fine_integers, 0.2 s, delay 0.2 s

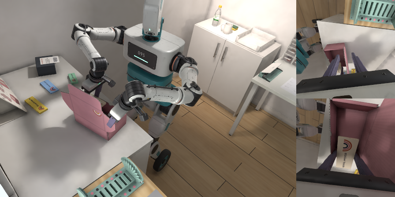R 477 -54 129, 2 -26 -97, 100 8 -1, 71. L 559 191 219, -5 -42 -91, 99 9 -9, 50. Base. Camera 1056 665 973, -63 -40 -67, -61 79 10
47674,-5382,12878,19927,21597,-2715,7124,55921,19084,21942,19033,21179,-5090,4974,0,0,0

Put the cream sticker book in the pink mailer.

47087,1362,7005,19922,21618,-2583,6128,55904,19101,21979,19025,21168,-5102,4974,0,-5,-3
